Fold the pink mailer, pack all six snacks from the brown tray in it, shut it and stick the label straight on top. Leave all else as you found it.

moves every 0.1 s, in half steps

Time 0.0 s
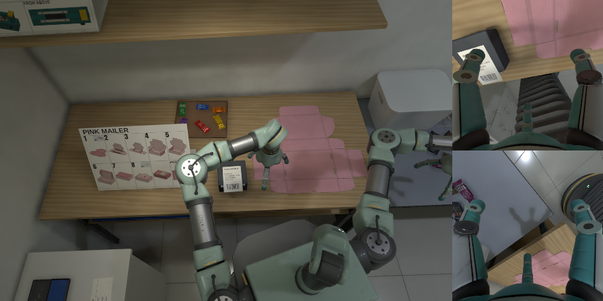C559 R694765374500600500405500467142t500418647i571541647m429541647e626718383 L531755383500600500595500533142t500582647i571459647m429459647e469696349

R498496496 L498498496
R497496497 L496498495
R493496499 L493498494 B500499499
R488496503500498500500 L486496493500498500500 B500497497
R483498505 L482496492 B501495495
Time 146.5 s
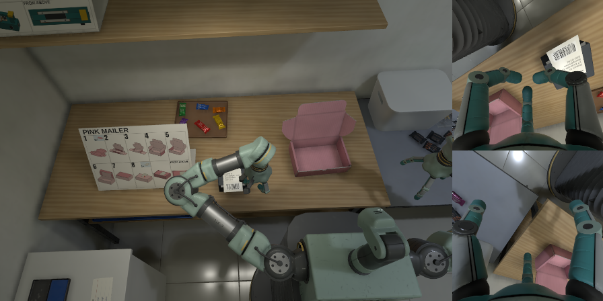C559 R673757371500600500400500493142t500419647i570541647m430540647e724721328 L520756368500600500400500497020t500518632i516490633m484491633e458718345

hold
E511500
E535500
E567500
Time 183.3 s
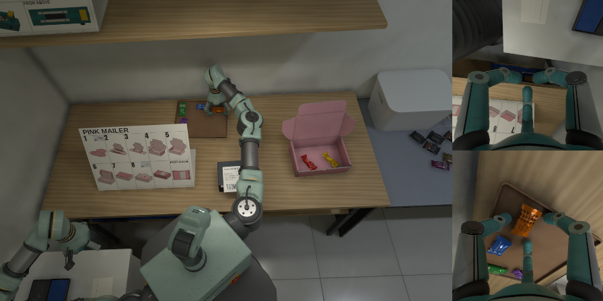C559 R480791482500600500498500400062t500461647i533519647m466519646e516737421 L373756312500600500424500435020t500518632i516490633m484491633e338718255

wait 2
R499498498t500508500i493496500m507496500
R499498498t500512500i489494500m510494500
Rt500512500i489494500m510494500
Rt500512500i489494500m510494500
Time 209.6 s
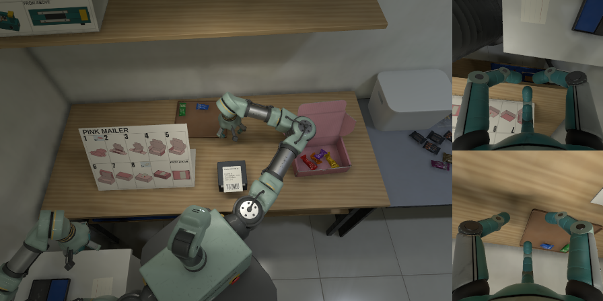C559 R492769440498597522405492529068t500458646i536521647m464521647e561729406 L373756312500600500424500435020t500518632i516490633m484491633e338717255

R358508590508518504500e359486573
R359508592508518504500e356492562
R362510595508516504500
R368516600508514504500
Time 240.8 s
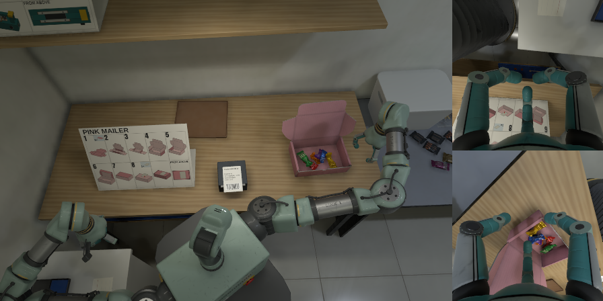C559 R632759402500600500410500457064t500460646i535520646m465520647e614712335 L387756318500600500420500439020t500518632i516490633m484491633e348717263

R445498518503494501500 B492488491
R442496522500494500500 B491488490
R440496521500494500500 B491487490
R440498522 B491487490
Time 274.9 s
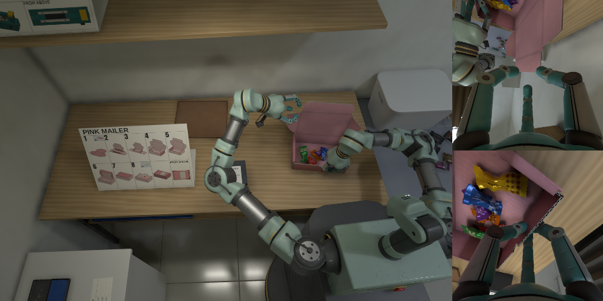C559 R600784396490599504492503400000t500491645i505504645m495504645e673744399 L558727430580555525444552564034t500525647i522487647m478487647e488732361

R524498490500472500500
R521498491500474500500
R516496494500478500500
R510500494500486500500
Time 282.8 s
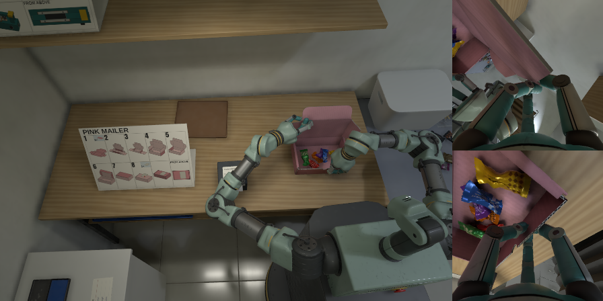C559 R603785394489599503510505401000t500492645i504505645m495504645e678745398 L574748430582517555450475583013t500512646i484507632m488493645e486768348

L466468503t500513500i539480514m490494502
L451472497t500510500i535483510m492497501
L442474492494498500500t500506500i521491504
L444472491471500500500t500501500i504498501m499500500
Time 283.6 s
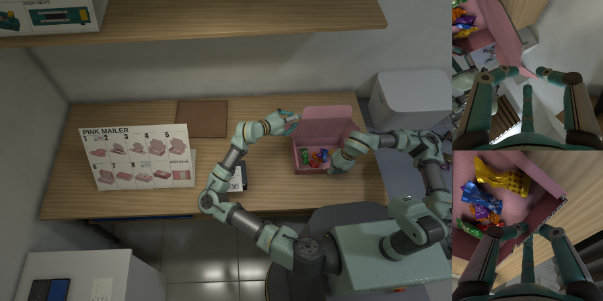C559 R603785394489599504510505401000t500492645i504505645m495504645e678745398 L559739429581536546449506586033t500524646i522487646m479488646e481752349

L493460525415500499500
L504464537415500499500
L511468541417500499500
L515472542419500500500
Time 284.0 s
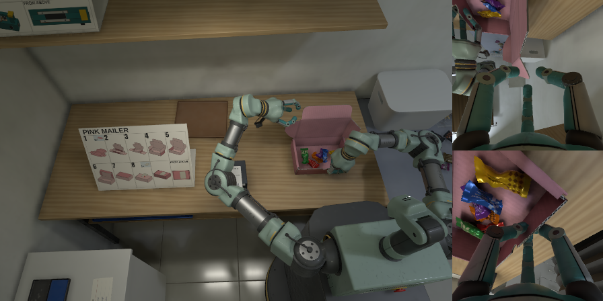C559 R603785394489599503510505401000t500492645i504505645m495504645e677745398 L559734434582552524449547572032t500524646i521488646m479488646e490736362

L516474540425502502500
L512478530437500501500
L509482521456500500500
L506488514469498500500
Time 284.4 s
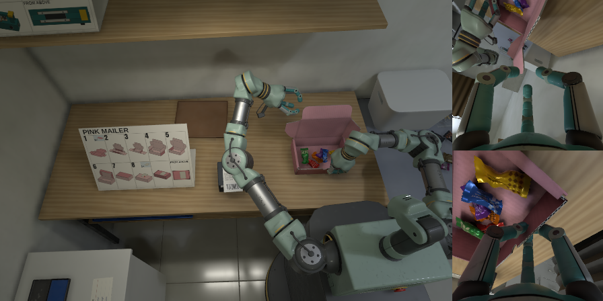C559 R603785394489599503510505401000t500492645i504505645m495504645e677745398 L560730439582557502450570550032t500524646i521488646m479488646e504723373

L505492512477500500500
L505494512477500500500
L505494512477500502500
L506494510477500502500
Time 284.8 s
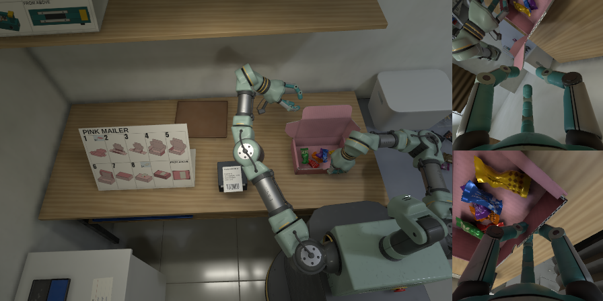C559 R603785394489599503510505401000t500492645i504505645m495504645e677745398 L561729441582557494450577539032t500524646i521488646m479488646e515717378

L507488506484498500500e611460535
L506488502490498499500e583476521
hold
hold
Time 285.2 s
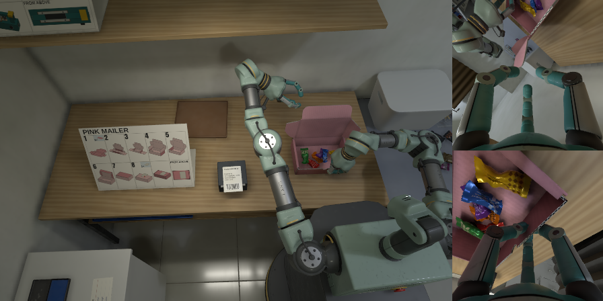C559 R604785394489599503510505401000t500492645i504505645m495504645e677745399 L562727443582556490450580533032t500524646i521488646m479488646e529711382

hold
hold
L522520488492502500500e470528496
L543538481485502500500e446548491
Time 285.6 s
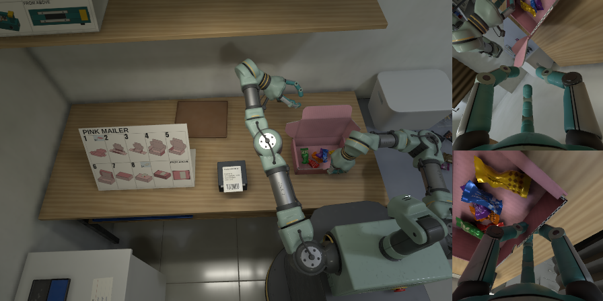C559 R604785394489599504510505401000t500492645i504505645m495504645e677745398 L562728442582556489450580532032t500524646i521488646m479488646e528712382

L558550473481502501500e441564494
L560546473484500500500
L558540477
L546528484
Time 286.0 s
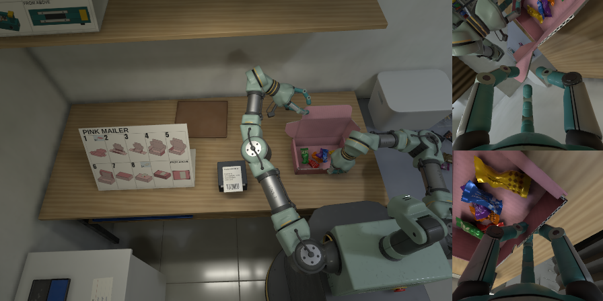C559 R603785394489599503510505401000t500492645i504505645m495504645e677745398 L571736439582555483450583525032t500524646i521488646m479488646e519722381

hold
L512504495
hold
hold
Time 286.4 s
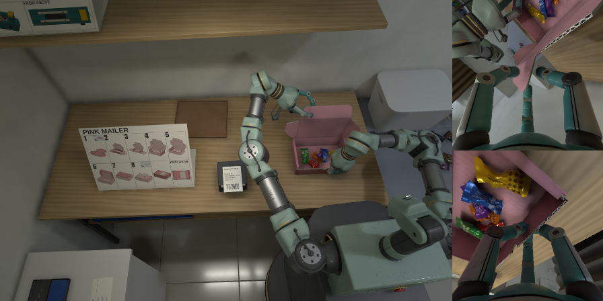C559 R603785394489599503510505401000t500492645i504505645m495504645e677745398 L575738438582554483450583524032t500524646i521488646m479488646e518725380

hold
hold
hold
L501498496
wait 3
L502496494t500496500i496502500m504502500
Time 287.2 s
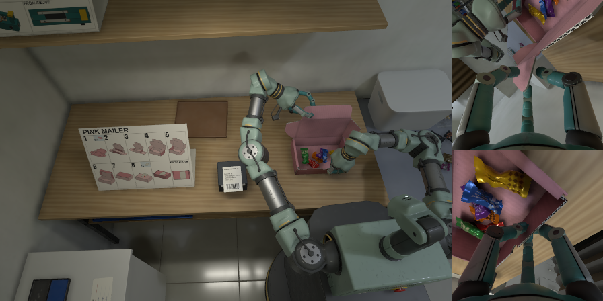C559 R603785394489599503510505401000t500492645i504505645m495504645e677745398 L575738437582554483450583524032t500524646i521488646m479488646e517725380

L500494494
L500494494t500496500i496502500m504502500
Lt500496500i496502500m504502500
Lt500496500i496502500m504502500
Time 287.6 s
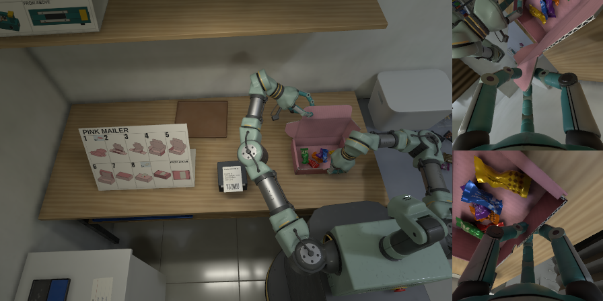C559 R603785394489599503510505401000t500492645i504505645m495504645e677745398 L574737437582554483450583524021t500519646i516491647m484491646e517725380

Lt500496500i496503500m504502500
Lt500496500i496503500m504503500
Lt500496500i496503500m504503500
Lt500496500i495502500m504503500
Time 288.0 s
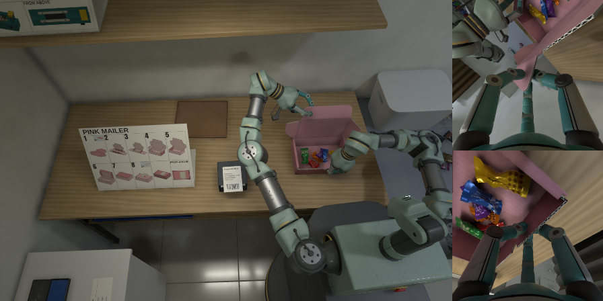C559 R603785394489599503510505401000t500492645i504505645m495504645e677745398 L574737437582554483450583524011t500514646i511494647m488494647e517725380

Lt500496500i495502500m505502500
Lt500496501i495503500m505502500
Lt500496500i500500499m506502499
Lt500495500i500500499m507503499
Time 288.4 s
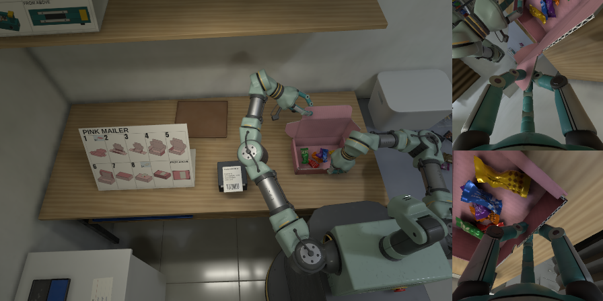C559 R603785394489599503510505401000t500492645i504505645m495504645e677745398 L574737437582554483450583524004t500509647i510494648m491496648e517725380

Lt500494497i490505495m509504495
Lt500484490i476514484m522512484
Lt500475481i465520470m532518469
Lt500473479i463521465m535519465
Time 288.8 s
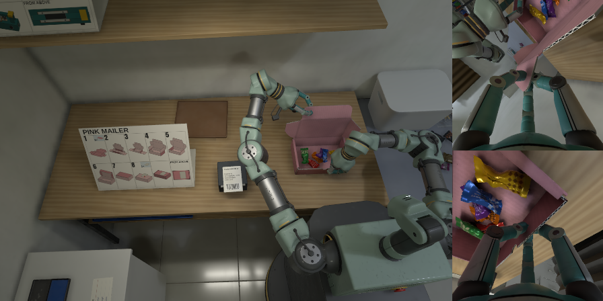C559 R603785394489599503510505401000t500492645i504505645m495504645e677745398 L575738437582554483450583524000t500506645i508495646m494498646e517725380

Li464522465
hold
hold
L501498496518500501500
L500496492535500502500
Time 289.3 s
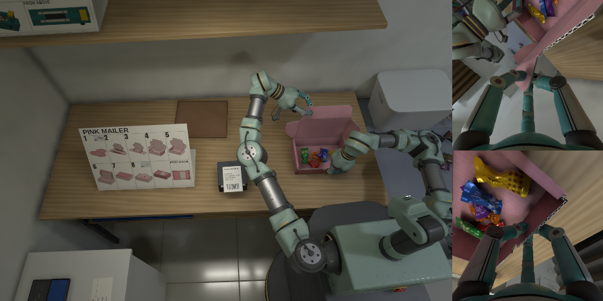C559 R603785394489599503510505401000t500492645i504505645m495504645e677745398 L575738437582555486450582528000t500505645i507495646m494498646e516726380

L499494489551500502500
L499494489558498502500
L499494489562498501500
L499494487565498500500
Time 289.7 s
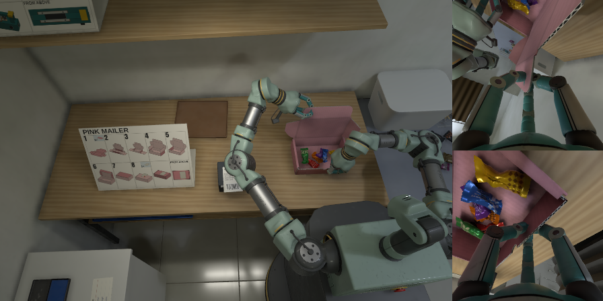C559 R603785394489599504510505401000t500492645i504505645m495504645e677745398 L575737436581558504449568553000t500505645i507494646m493499646e505731374

L500494485565500500500
L501494482566500500500i466524465
L501496482566500502500
L501498482564500501500
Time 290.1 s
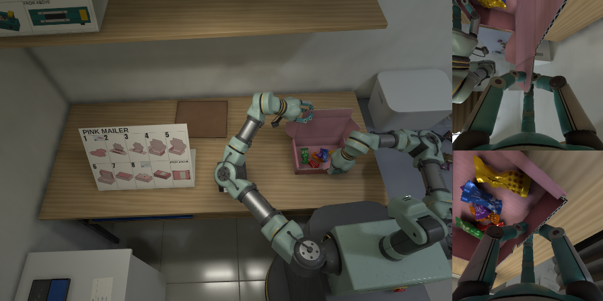C559 R603785394489599503510505401000t500492645i504505645m495504645e677745398 L575736433581553525449543574000t500505645i507494646m493499646e496739367

L501504482564500501500
L501510482565500500500
L500522479561500498500
L502536480558500500500
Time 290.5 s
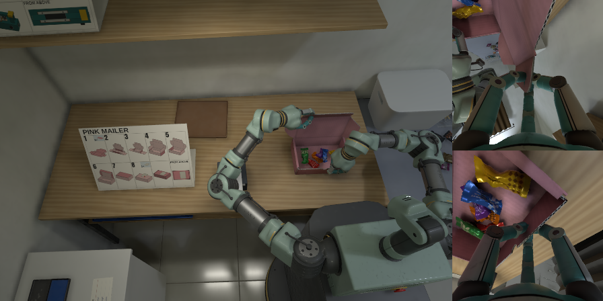C559 R603785394489599504510505401000t500492645i504505645m495504645e677745398 L575737431581540542449514585000t500505645i506494646m493499646e490748360

L502550486554498501500i467524466
L504562495553498503500
L503570503553500503500i466522466
L502566509551500502500m533518467
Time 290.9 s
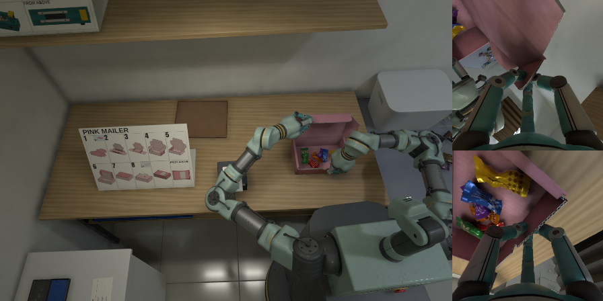C559 R603785394489599504510505401000t500492645i504504645m495504645e677745398 L575743430581524554448484584000t500506645i509495647m496497645e486760353

L500554506535500502500
L501542504516500502500
Li461520463
hold
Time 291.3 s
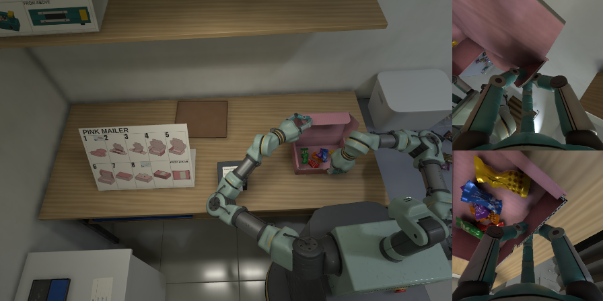C559 R603785394489599504510505401000t500492645i504505645m495504645e677745398 L575745431581515557448471580000t500507645i510496647m497498645e487767349

hold
L501532504
L500536508
L501540513
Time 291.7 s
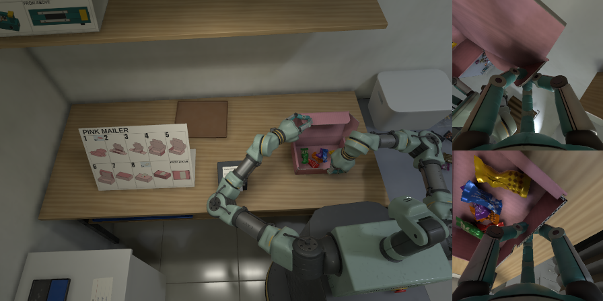C559 R603785394489599504510505401000t500492645i504505645m495504645e677745398 L575746432581514558448470580000t500507645i511497648m497498644e487768349

L500540515
L499538510
hold
L500534500
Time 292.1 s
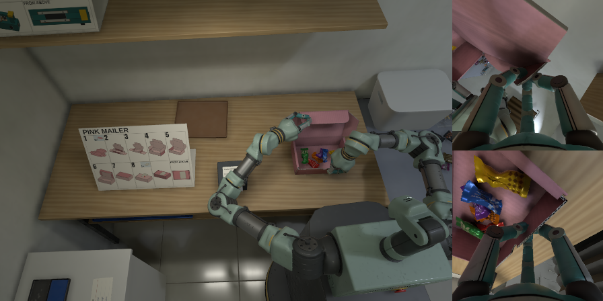C559 R604785394489599504510505401000t500492645i504505645m495504645e677745398 L575747434581514558448470580000t500508646i512498648m498498644e488769350

hold
hold
hold
hold
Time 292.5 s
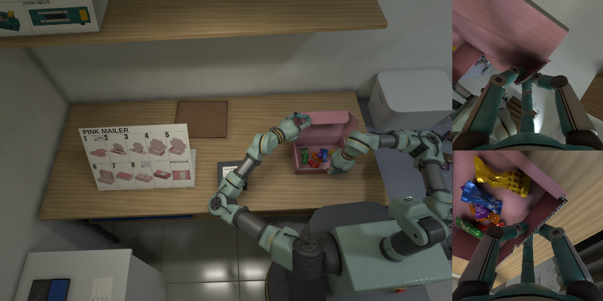C559 R603785394489599504510505401000t500492645i504505645m495504645e677745398 L575747434581514558448470580000t500508646i512498648m499498644e488769350

hold
L499514487474500503500t500475482i462517467m525516474
L497498474462500502500t500491492i479508484m508506490
L493482467452500501500t500511500i502495496m486494501
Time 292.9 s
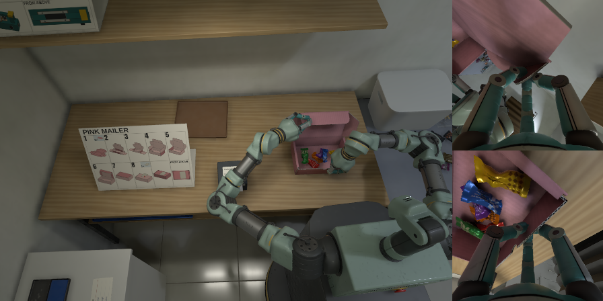C559 R604785394489599504510505401000t500492645i504505645m495504645e677745398 L575746431581519556448478582001t500509645i514498648m499497642e487767350

L483472464452500501500t500519501i511490498m478489503
L462462464458500503500t500521503i512489499
L445452460466502501500t500518502i510490501m487493503
L429448457475502501500t500510501i503496501
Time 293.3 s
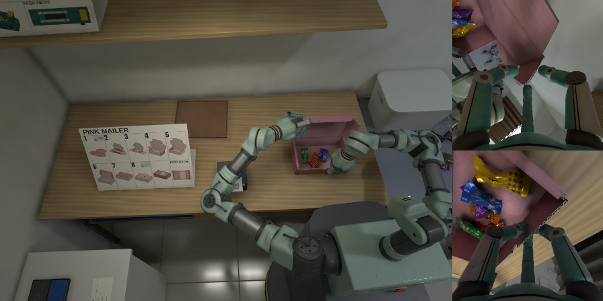C559 R603785394489599503510505401000t500492645i504505645m495504645e677745398 L569740425581531550448496585040t500531647i524486646m478487646e483757349

L420452461479504502500t500501501
L415476486481516515500t500496500
L413502515479532529500t500494500
L415522536479546538500
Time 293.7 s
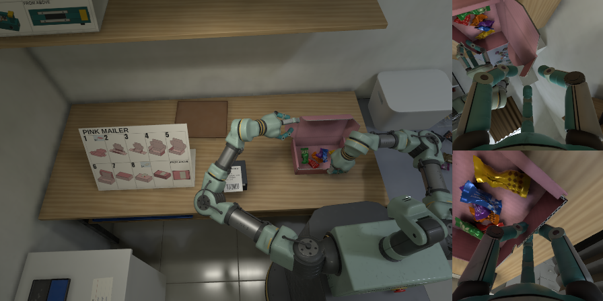C559 R603785394489599504510505401000t500492645i504505645m495504645e678745398 L554738423581545538457502590038t500528647i524486647m477487647e478748346

L421530544478552542500
L445540549480552540500
L473550553481548536500
L513556549485538531500
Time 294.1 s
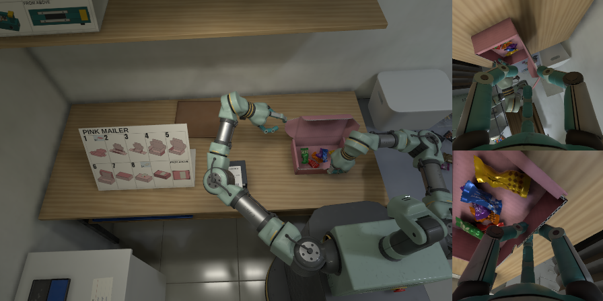C559 R603785394489599503510505401000t500492645i504505645m495504645e678745398 L545746431576564508484507599038t500527647i524486647m477487647e487734359

L542556541489528526500
L544540527495518517500
hold
hold
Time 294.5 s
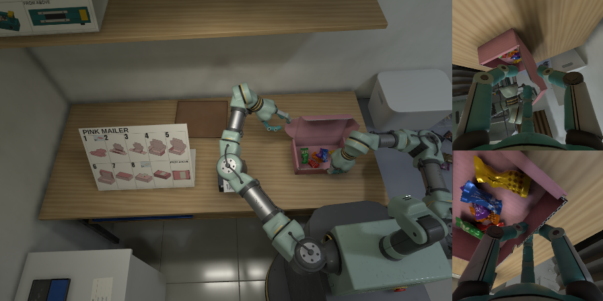C559 R603785394489599503510505401000t500492645i504505645m495504645e677745398 L550752435570571498494509599038t500527647i524486647m477487647e498730369

hold
hold
hold
hold
L504500501
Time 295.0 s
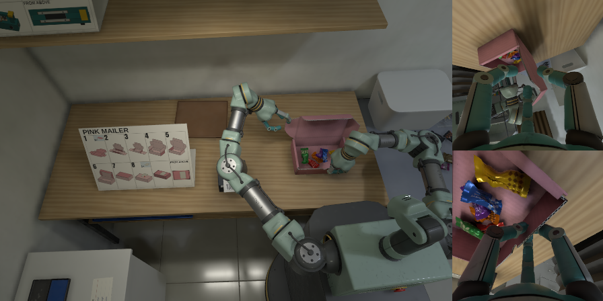C559 R603785394489599503510505401000t500492645i504505645m495504645e677745398 L550752435570571498494509599038t500527647i524486647m477487647e498730369

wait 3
L502498499
hold
hold
L517510492502500501500
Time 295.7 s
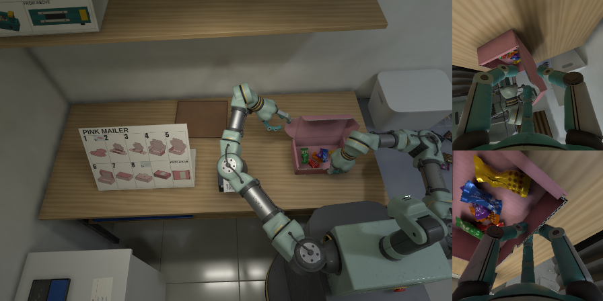C559 R603785394489599503510505401000t500492645i504505645m495504645e677745398 L550752435570571498494509599038t500527647i524486647m477487647e499730370

L533522486504502499500
L545532481508504500500
L546534484511506499500
L532524488
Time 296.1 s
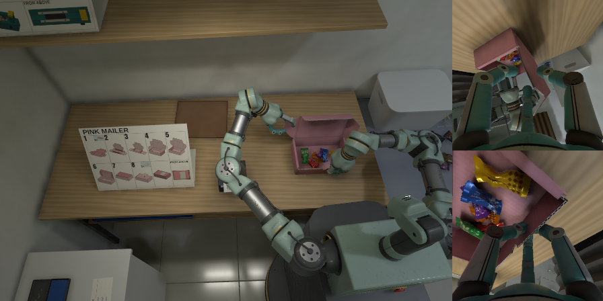C559 R603785394489599503510505401000t500492645i504505645m495504645e677745398 L556757433570571499496505600038t500527647i524486647m477487647e497735368

L519512493
hold
hold
hold
L503502505t500495500i496502500m503502500
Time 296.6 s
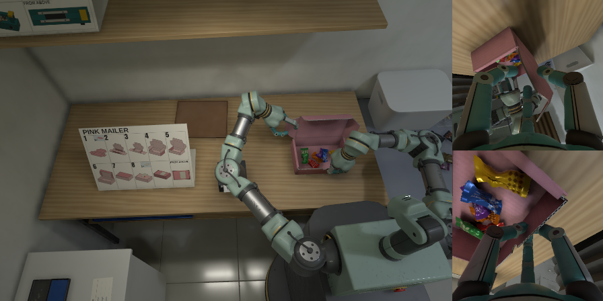C559 R603785394489599503510505401000t500492645i504505645m495504645e677745398 L558758432571571500497503600038t500527647i524486647m477487647e497737368

L501506511t500494500m504502500
Lt500494500i495503500m504502500
Lt500494500i495503500m504502500
Lt500494500i495503500m504503500
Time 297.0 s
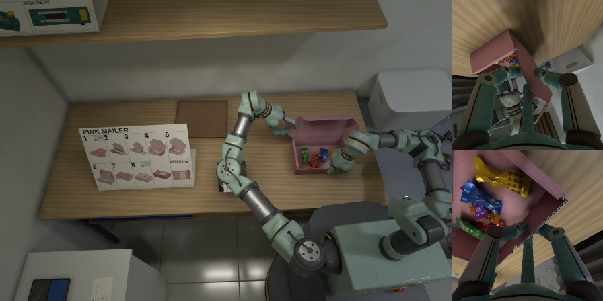C559 R603785394489599503510505401000t500492645i504505645m495504645e677745398 L558759434571571500497503600026t500519647i519489647m481489647e498737369

L502498501t500494500i495503500m504503500
Lt500494500i495503500m504503500
Lt500494500i495503500m505502500
Lt500494500i495503500m505502500
